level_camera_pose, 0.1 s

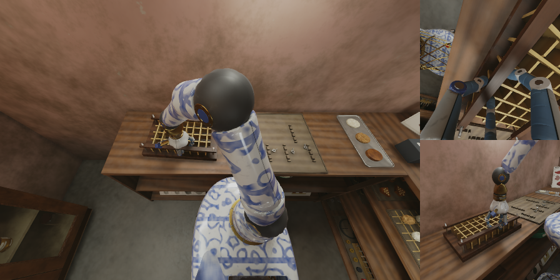R -137 649 365, 1 100 8, 6 -8 99, 46, tips 0 -12 147, 35 21 147, -34 22 147. Base. Head 0 57. Camera 728, 0 84 54, 100 0 0
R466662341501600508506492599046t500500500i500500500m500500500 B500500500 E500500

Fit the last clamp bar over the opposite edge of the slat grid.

R466663341500600508506492599031t500501499i499497499m499497499
